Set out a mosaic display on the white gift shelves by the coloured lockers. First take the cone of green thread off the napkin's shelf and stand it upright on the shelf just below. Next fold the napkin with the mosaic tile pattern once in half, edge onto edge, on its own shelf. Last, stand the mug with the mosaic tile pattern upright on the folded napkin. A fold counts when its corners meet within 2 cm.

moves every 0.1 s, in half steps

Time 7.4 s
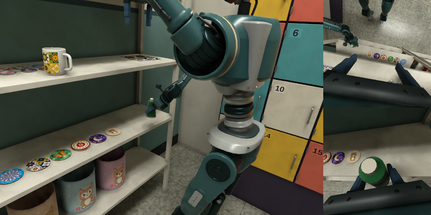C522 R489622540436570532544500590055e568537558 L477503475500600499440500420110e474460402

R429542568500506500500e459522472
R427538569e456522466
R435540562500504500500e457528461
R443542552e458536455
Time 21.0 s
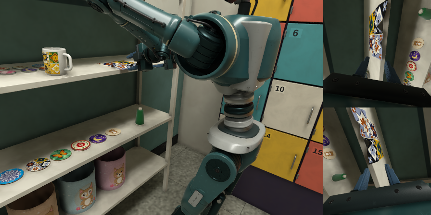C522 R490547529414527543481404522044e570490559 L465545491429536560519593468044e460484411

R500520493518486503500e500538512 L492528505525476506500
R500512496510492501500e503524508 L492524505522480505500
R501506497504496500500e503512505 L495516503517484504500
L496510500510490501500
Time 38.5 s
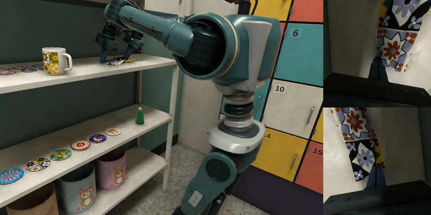C522 R451550557458591496421466551002e549497547 L426550519469594515579534449001e467495439

hold
hold
hold
R498496501 L502498499
R497492502500500500516 L503494498500500500517
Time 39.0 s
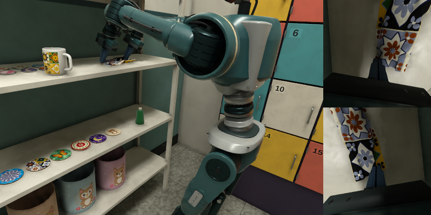C522 R451550557458591496421466551002e548497547 L427550519469594515579534449001e467494439

R496492500
L502498499
hold
hold
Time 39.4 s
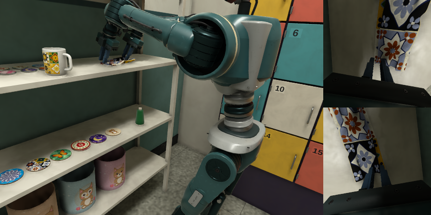C522 R450549557458591496421466551018e548497546 L427550518469594515579534449018e467494439

R495500503501500502500 L494500501501500502500
R488500507502500503500 L489500505502500503500
R480500513504500507500 L485500510504500507500
R476500515505500508500 L483500511505500508500
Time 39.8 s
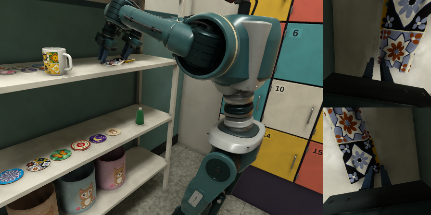C522 R448549559455590497422463551018e546498545 L425549519466593516578537449018e467494439

R475498513505500508500 L483498511505500508500
R479498511504500507500 L483498511504500507500
R483498511503500505500 L486496508503500505500
R486494508503500505500 L490494506503500505500
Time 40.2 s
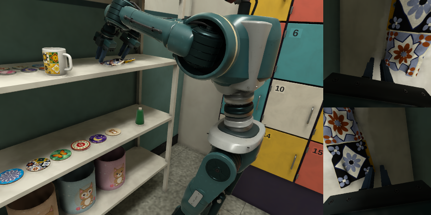C522 R444549561451587500424458550018e544500543 L421549521462590519576543450018e467495440

R490482504503500505500 L493482504
R498470501503502505500 L498470501502500503500
R506456499504500507500 L504456495504500507500
R517448497506500510522e538456523 L511450488507500512522
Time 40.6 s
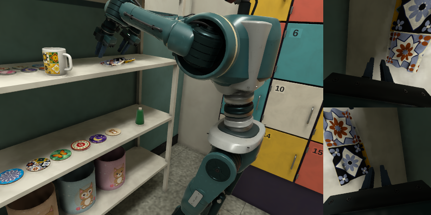C522 R443541561447585503427452548018e545497544 L421542521457588522573548452018e467492439

R530448491508500514500e558446532 L522450479508500514500e494448452
R542456488510500515500 L531458471508500514500e495446447
R547470485508500514500 L535470469508500514500
R544482484507500512500 L534482472507500512500
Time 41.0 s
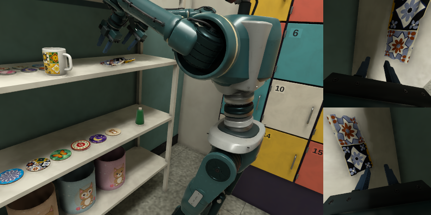C522 R452533559438578509432442545040e559486551 L428534516448581528568559455040e466481428

R531492485505500508500 L525492480505500508500
R520496490 L515498486
R508500495 L507500493501500502500
R504502500500500500500
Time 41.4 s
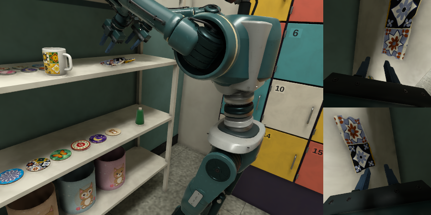C522 R456532557436576510434439544040e566483554 L431533513445578529566562457040e465478423

hold
hold
L501502502
hold
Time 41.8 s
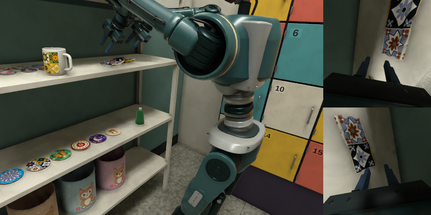C522 R456532557436576510434439544040e566483554 L431533513446579529566562457040e466478423

hold
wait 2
R493510500497498495460 L497512507497500495460
R484524501494498490500 L492524514494498490500
R471544502488498481500 L486544523488498481500
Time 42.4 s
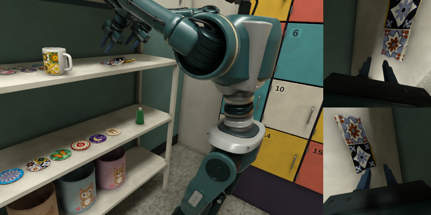C522 R454534557438578508432442544031e563485553 L430535515448581527568558456028e465480426

R462558503485498476500 L482558528485498476500
R461564501485498476500 L479562530485498476500
R464558503487498480500 L479558527487498480500
R474544504493498488500 L486542518493498488500
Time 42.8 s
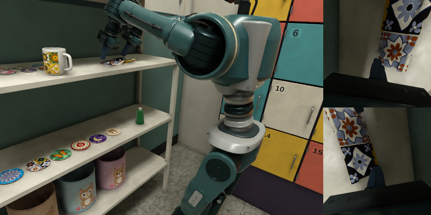C522 R447546557451587499423457548000e547497546 L426546520461590518577542452000e467492439

R484530505 L487528510
R493514504 L492514503
hold
R499500503
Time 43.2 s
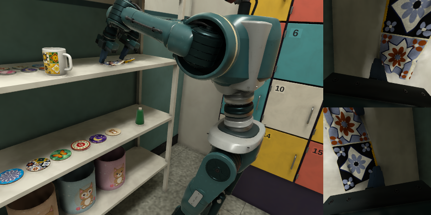C522 R444551558454589497422461548000e543501543 L424552522464592516578539451000e468496442

hold
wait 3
L500498500
hold
hold
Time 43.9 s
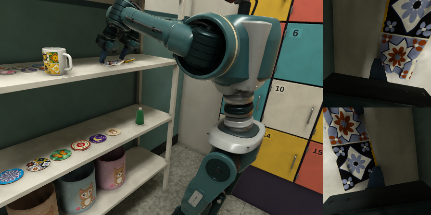C522 R444551558454589497422461548000e543501543 L424552522464592516578539452000e468495442

hold
R500482500 L501484497501500502500
R503464501501500502540e506474499 L502466496505500504540
R515440498506500510540 L507444484508494505540
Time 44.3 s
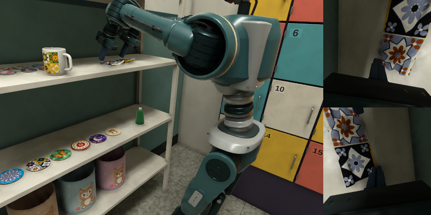C522 R445546558453588498422460548007e543499543 L425547521462591518578541453004e468493440

R533428496511502517540 L507432470512488504540
R545436496515504524540 L507440455517480501540
R546454495516504525540 L506460445521474496540
R535472492512502519540 L502478440521472492540e484468421
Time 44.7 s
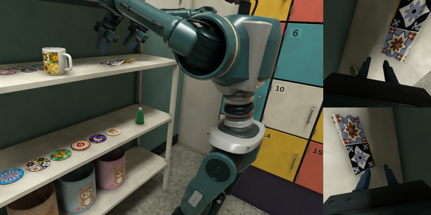C522 R454534557439579508432442545043e560486552 L426536511459588524584547472040e464484427

R523482495507500512532 L501486438521472492540
R511492498e518486503 L502488440521472492540
R504498500501500502500e506490499 L501488438521470492540
L501488438520470490540
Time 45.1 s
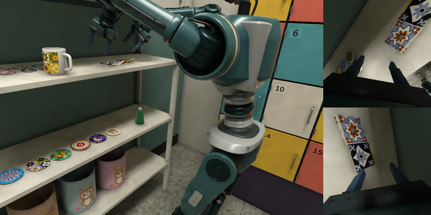C522 R456532557436576510434438543070e566482553 L426533498458586529590544498076e461480410

L499488437520472490539
L499486437521472492500
L499488437521472492500
L497486438522470493500
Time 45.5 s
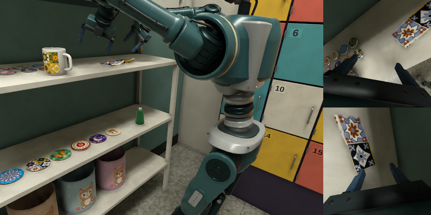C522 R456532557436576510434438543070e566482553 L426530484457584533590537523110e461479394

L494486438521470492500
L494486438519472493500
L491486437520472495500
L489486436520470495500
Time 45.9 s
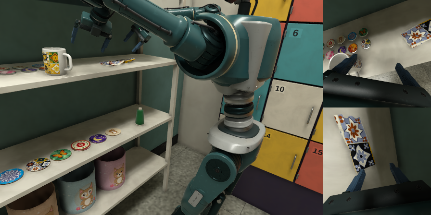C522 R456532557436576510434438543070e566482553 L425527471453580537583528548110e462482379

L489486436522470493500
L489486436522472493500e518522435
L488484435520472495500e522522437
L486484436520470495500
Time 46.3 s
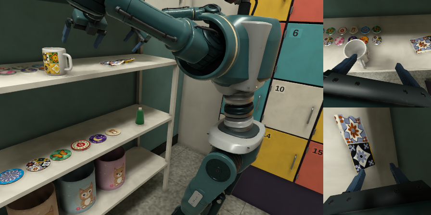C522 R456532557436576510434439543070e566483553 L422524457448576538572515568110e466487365

L486486436520470495500
L486486440518474496500
L487488445517476497500
L489490460512482497500
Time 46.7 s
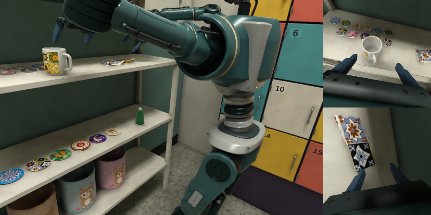C522 R456532557436576510434438543070e566483553 L419521445443573538558503582110e470495354

L494494475508488497500
hold
L498500497
L500500500500500500500
L500500500
